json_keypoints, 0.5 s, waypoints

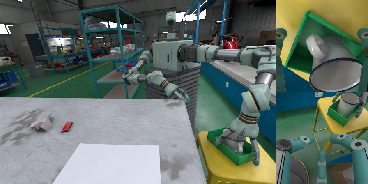R 229 321 785, -29 76 -58, 94 11 -32, 36, tips 0 -26 147, 23 13 146, -22 13 147. L 257 628 688, -3 -8 -100, 68 -73 4, 142, tips 0 82 147, 71 -40 147, -72 -41 146. Camera 848 782 1169, -49 -79 -37, -83 55 -8
{"right": {"points": [263.4, 230.0, 855.3, 202.2, 317.8, 794.4, 254.8, 324.2, 776.4], "thumb": [0.0, -25.9, 146.7], "index": [22.6, 13.2, 146.3], "middle": [-22.3, 13.2, 146.6]}, "left": {"points": [260.6, 637.6, 807.3, 312.4, 568.9, 690.8, 202.4, 687.9, 684.6], "thumb": [0.0, 82.0, 146.7], "index": [70.5, -40.5, 147.1], "middle": [-71.7, -41.0, 146.4]}}

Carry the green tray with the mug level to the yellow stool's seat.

{"right": {"points": [263.4, 230.0, 855.3, 202.0, 317.9, 794.4, 254.9, 324.3, 776.4], "thumb": [0.0, -26.8, 146.5], "index": [22.4, 13.3, 146.3], "middle": [-22.2, 13.2, 146.7]}, "left": {"points": [261.0, 638.3, 821.0, 312.6, 569.8, 704.5, 203.1, 688.4, 698.2], "thumb": [0.0, 82.7, 146.7], "index": [70.8, -40.6, 146.1], "middle": [-71.4, -40.2, 146.6]}}
